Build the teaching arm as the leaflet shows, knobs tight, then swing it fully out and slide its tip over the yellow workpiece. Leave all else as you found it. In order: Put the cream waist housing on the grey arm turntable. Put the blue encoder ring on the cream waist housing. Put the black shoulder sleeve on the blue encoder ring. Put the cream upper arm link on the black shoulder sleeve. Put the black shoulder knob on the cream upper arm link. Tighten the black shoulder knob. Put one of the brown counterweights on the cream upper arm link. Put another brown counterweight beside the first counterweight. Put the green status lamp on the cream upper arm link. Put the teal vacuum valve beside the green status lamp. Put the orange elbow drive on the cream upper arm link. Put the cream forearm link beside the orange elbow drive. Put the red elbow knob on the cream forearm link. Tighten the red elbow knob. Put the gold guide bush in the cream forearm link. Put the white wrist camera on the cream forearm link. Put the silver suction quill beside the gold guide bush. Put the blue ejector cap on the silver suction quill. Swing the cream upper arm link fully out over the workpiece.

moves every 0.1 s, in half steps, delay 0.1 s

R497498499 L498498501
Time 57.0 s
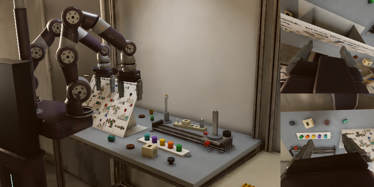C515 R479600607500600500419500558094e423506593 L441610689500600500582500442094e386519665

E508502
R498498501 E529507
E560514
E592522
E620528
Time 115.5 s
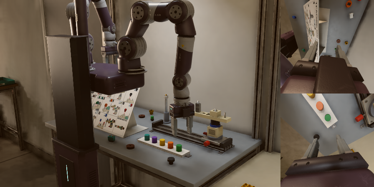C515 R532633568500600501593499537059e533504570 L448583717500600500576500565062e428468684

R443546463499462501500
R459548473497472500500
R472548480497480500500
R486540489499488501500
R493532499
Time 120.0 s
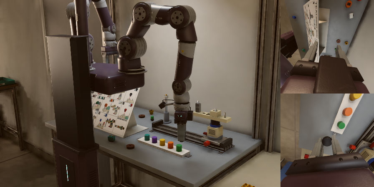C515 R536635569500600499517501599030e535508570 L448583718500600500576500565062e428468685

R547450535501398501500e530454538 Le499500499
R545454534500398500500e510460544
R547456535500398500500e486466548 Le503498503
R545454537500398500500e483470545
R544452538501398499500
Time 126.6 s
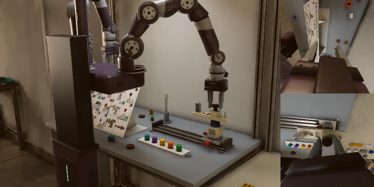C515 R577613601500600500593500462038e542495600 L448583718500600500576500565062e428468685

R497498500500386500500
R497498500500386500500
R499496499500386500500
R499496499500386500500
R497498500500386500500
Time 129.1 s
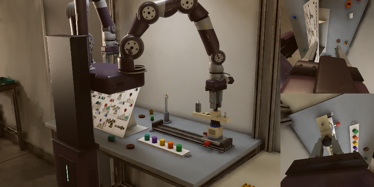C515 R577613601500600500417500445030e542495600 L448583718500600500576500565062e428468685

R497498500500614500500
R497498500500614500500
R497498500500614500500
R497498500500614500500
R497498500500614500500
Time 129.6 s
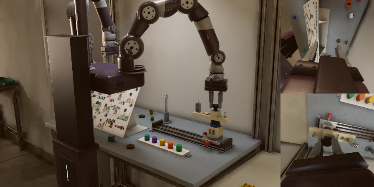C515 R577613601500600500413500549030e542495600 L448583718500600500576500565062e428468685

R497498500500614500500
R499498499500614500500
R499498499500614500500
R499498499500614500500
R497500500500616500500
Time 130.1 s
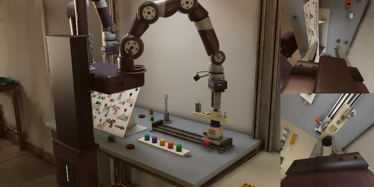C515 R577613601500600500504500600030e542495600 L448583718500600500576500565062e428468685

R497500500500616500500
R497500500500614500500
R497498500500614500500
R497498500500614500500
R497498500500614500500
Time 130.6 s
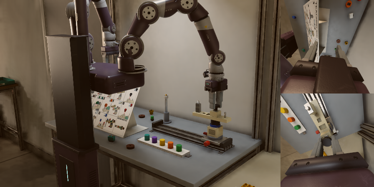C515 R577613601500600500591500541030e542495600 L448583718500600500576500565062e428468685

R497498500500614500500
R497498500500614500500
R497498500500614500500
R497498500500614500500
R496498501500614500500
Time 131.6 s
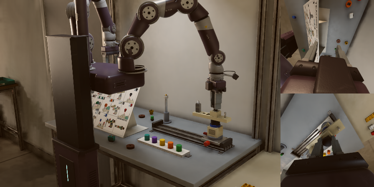C515 R577613601500600500526500403030e542495601 L448583718500600500576500565062e428468685

R496498501500500500508
R497498500500490500500
R499498499500450500500
R499498499500408500500
R500498500500390500500
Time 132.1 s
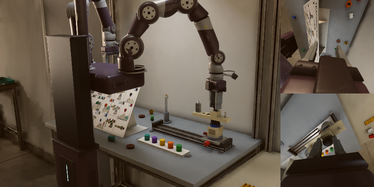C515 R577613601500600500542500409038e542495601 L448583718500600500576500565062e428468685

R500498500500386500500
R497498500500384500500
R497498500501386499500
R497498500501386501500
R497498500500386500500
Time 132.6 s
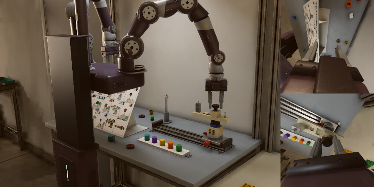C515 R577613601500600500600500494038e542495601 L448583718500600500576500565062e428468685

R499498499500386500500
R499496499500386500500
R497498500500386500500
R497498500500386500500
R497498500500386500500
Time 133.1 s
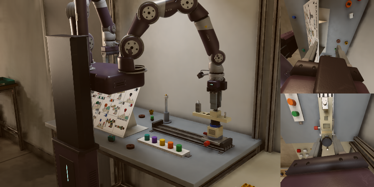C515 R577613601500600500550500587038e542495601 L448583718500600500576500565062e428468685

R497498500500386500500
R497498500500386500500
R497498500500386500500
R497498500500386500500
R499498499500386500500
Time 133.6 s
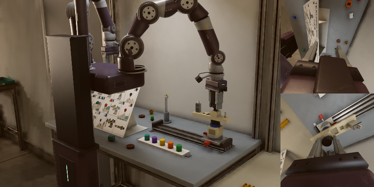C515 R577613601500600500445500584038e542495601 L448583718500600500576500565062e428468685

R499498499500384500500
R499498499500384500500
R499498499500386500500
R497498497501386499500
R497498497501386499500
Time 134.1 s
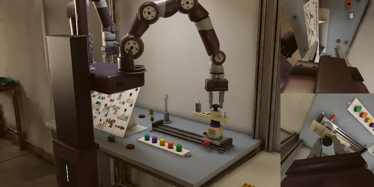C515 R577613601499600500401499488038e542496601 L448583718500600500576500565062e428468685

R499500499499394499462
R497500500499436499500
R497498500500478500500
hold
R497498500501510499500
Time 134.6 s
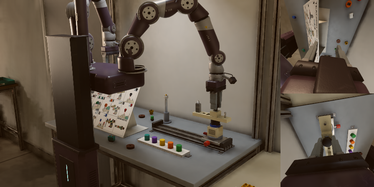C515 R577613601500600500434500425030e542496600 L448583718500600500576500565062e428468685

R497498500500550500500
R497498500500592500500
R497498500500612500500
R497498500500614500500
R497496500500614500500
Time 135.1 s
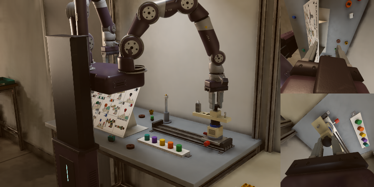C515 R577613601500600500403500474030e542496600 L448583718500600500576500565062e428468685

R497496500500614500500
R497496500500614500500
R497496500500614500500
R497498500500616500500
R497498500500616500500
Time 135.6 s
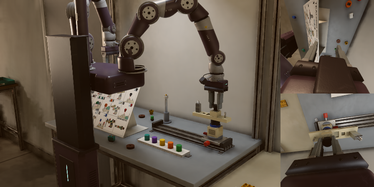C515 R577613601500600500433500574030e542496600 L448583718500600500576500565062e428468685

R500498500500614500500
R500498500500614500500
R499498499500614500500
R499498499500614500500
R499498499500614500500
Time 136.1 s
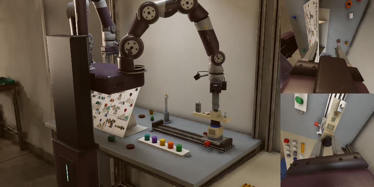C515 R577613601500600500537500593030e542496600 L448583718500600500576500565062e428468685

R497498500500614500500
R497498500500614500500
R497498500500614500500
R497498500500614500500
R497498500500614500500
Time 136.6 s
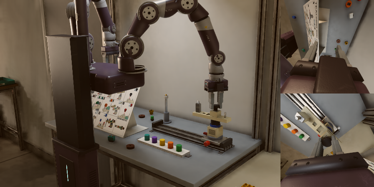C515 R577614601500600500600500509030e542496601 L448583718500600500576500565062e428468685

R497498500500616500500
R497498500500616500500
R497498500500614500500
R497498500500606500500
R497498500500566500500
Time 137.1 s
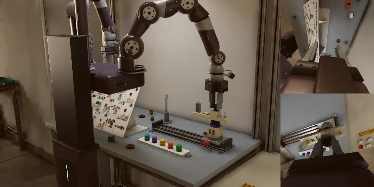C515 R577614601500600500553500415030e542496601 L448583718500600500576500565062e428468685

hold
hold
hold
R497498500500500500514
R497498500500500500508
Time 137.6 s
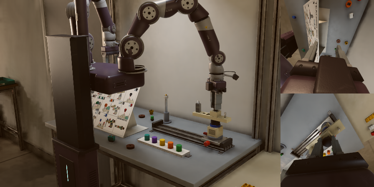C515 R577614601500600500526500404030e542496601 L448583718500600500576500565062e428468685

hold
R497496500
R497498500500474500500
R496498499500426500500
R496498499500396500500
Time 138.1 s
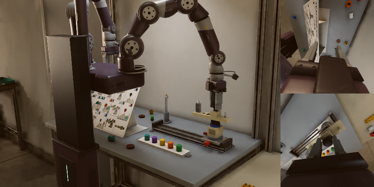C515 R577614601500600500534500406038e542496601 L448583718500600500576500565062e428468685

R497498500500388500500
R497498500500386500500
R497498500501384501500
R499498499501386501500
R499498499501386499500
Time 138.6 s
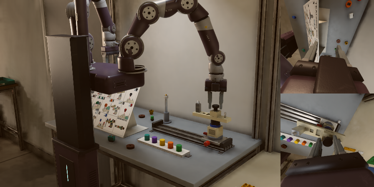C515 R577614601500600500599500484038e542496601 L448583718500600500576500565062e428468685

R499498499501386499500
R499498499500386500500
R497498500500386500500
R497498500500386500500
R497498500500386500500
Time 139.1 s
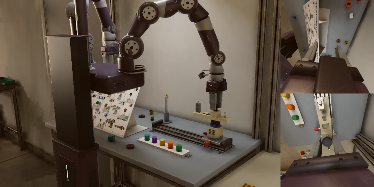C515 R577614601500600500559500581038e542496600 L448583718500600500576500565062e428468685

R497498500500386500500
R497498500500386500500
R497498500500386500500
R497498500500386500500
R499498499500386500500
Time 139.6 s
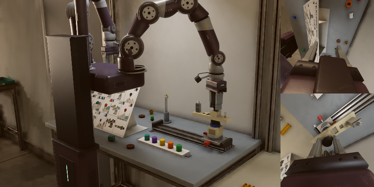C515 R577614601500600500455500589038e542496600 L448583718500600500576500565062e428468685

R499498499500386500500
R499498501500386500500
R499498501501386499500
R497498500501386499500
R496498499499386499500
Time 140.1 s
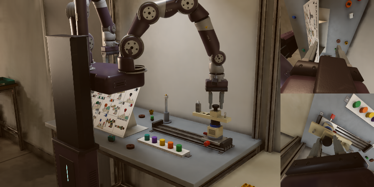C515 R577614601499600500400499500038e543496600 L448583718500600500576500565062e428468685

R497498500499384499500
R497498500500412500462
R497498500500460500500
R500498500501490499500
hold
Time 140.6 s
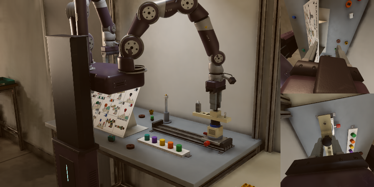C515 R577614601500600500434500425030e542496601 L448583718500600500576500565062e428468685

R499498499500528500500
R499498499500574500500
R499498499500604500500
R499498499500614500500
R499498499500614500500
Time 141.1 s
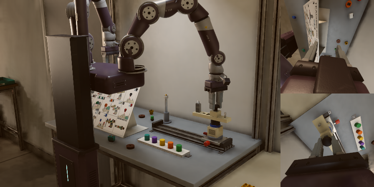C515 R577614601500600500407500464030e542496600 L448583718500600500576500565062e428468685

R497498500500614500500
R497498500500614500500
R496498499500614500500
R496498499500614500500
R496498499500614500500
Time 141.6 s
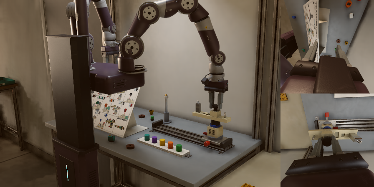C515 R577614601500600500426500567030e542496601 L448583718500600500576500565062e428468685

R496498499500614500500
R494498500500616500500
R494498500500616500500
R494498500500614500500
R496498501500614500500
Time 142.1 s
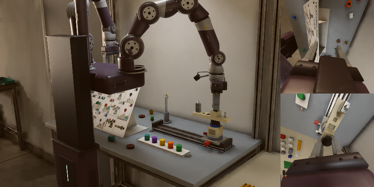C515 R577614601500600500527500596030e542496600 L448583718500600500576500565062e428468685

R496498501500614500500
R496498501500614500500
R496498501500614500500
R497498503500614500500
R497498503500614500500
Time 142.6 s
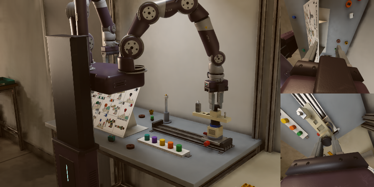C515 R577614601500600500598500520030e542496600 L448583717500600500576500565062e428468685

R497496503500614500500
R497496503500614500500
R499496501500614500500
R500496503500614500500
R500496503500588500500
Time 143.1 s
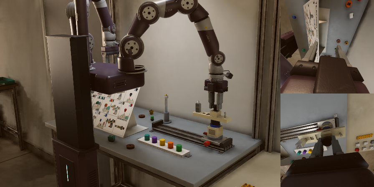C515 R577614601500600500562500422030e542496601 L448583718500600500576500565062e428468685

R500496503501542499500
hold
hold
R500496503500500500515
R500496503500500500508
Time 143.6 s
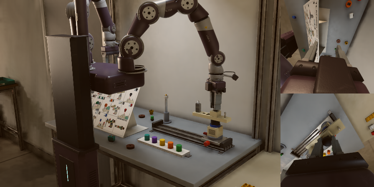C515 R577614601500600500526500403030e542496601 L448583718500600500576500565062e428468685

hold
hold
R497498497501490499500
R497498497501450499500
R497498500500408500500
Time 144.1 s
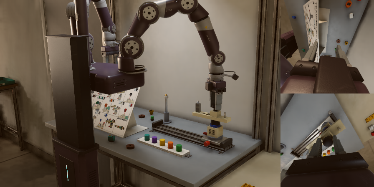C515 R577614601500600500529500404038e542496601 L448583718500600500576500565062e428468685

R496500501500390500500
R497500500500386500500
R497498500500386500500
R497496500500386500500
R497496497500384500500
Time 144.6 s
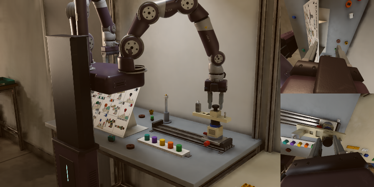C515 R577614601500600500596500473038e542496601 L448583718500600500576500565062e428468685

R497498497500384500500
R499498499500386500500
R499498499500386500500
R499498499500386500500
R497498500500386500500
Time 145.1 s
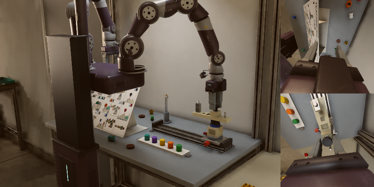C515 R577614601500600500567500574038e542496600 L448583718500600500576500565062e428468685

R497498500500386500500
R499498499500386500500
R499500499500386500500
R497500500500386500500
R497498500500386500500
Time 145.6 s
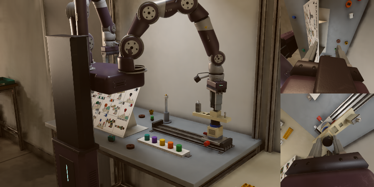C515 R577614601500600500464500593038e542496600 L448583718500600500576500565062e428468685

R497498500500386500500
R499498499500386500500
R499498499499386499500
R497498500499386499500
R497498503500386500500
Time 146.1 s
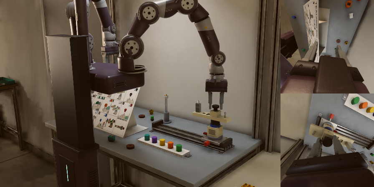C515 R577614601500600500401500510038e542496600 L448583718500600500576500565062e428468685

R499496501500386500500
R499496499500394500462
R496498499500434500500
R497498500501478499500
hold
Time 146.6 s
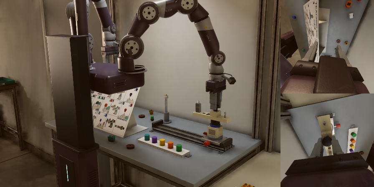C515 R577614601500600500433500426030e542496601 L448583718500600500576500565062e428468685

R497498500500508500500
R497498500500550500500
R497498500500594500500
R497500500500610500500
R497500500500612500500
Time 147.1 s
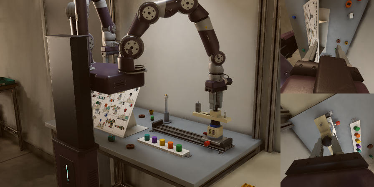C515 R577614601500600500411500454030e542496601 L448583718500600500576500565062e428468685

R497500500500614500500
R497500500500616500500
R497500500500614500500
R497500500500614500500
R497500500500614500500
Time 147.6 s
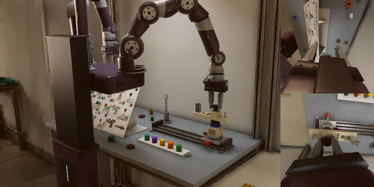C515 R577614601500600500418500558030e542496600 L448583718500600500576500565062e428468685

R497500500500614500500
R497500500500614500500
R497500500500614500500
R497500500500614500500
R497500500500616500500
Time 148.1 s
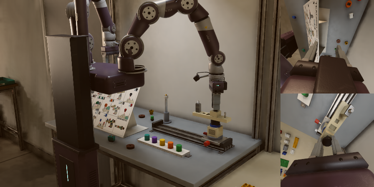C515 R577614601500600500515500599030e542496600 L448583718500600500576500565062e428468685

R499500499500616500500
R499500499500614500500
R499500499500614500500
R497500500500614500500
R497498500500614500500
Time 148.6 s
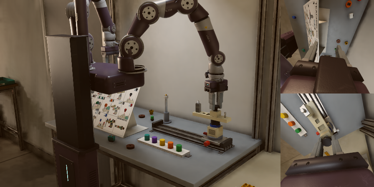C515 R577614601500600500595500531030e543496600 L448583718500600500576500565062e428468685

R497498500500614500500
R497498500500614500500
R497498500500616500500
R497498500500618500500
R497498500500610500500
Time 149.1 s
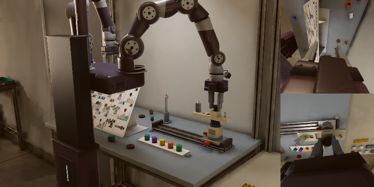C515 R577614601500600500572500430031e543496600 L448583718500600500576500565062e428468685

R497498500500570500500
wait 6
R494498500
hold
hold
R494498500500504500515 L482498518500492500500
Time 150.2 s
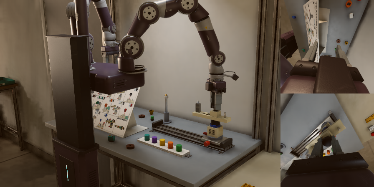C515 R577614601500600500528500404030e542496600 L448583718500600500576500565062e428468685

R494494503500502500509 L466498537500482500500
R490470513500496500500 L463498542500478500500
R484446530500486500500 L466498540500478500500
R469454559500474500500 L467498532501480501500
R452474588501462499504 L472500528503486500500
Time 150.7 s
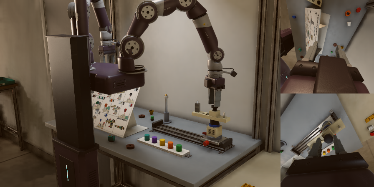C515 R575609604499600500532500405039e539492602 L442583726500600499565501576062e426469689

R446494596501452499500 L482502518
R449504596500446500503 L492500506500498500500
R452510596501442501500 L499498499
R452512596501438501504
R447512600501434501500
